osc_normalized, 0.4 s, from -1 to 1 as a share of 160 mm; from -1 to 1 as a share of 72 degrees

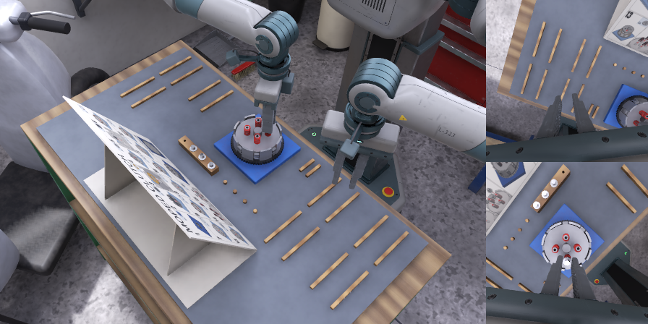R 469 47 114, 0 0 -100, -84 -55 0, 20. L 488 288 160, 0 0 -100, 50 -87 0, 24. Camera 976 531 909, -39 -45 -81, -75 66 -1

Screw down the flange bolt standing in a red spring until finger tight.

[0.002, -0.001, 0.004, 0.003, 0.000, 0.657, 0.70, 0.000, 0.000, 0.000, 0.000, 0.000, 0.000, 0.63]
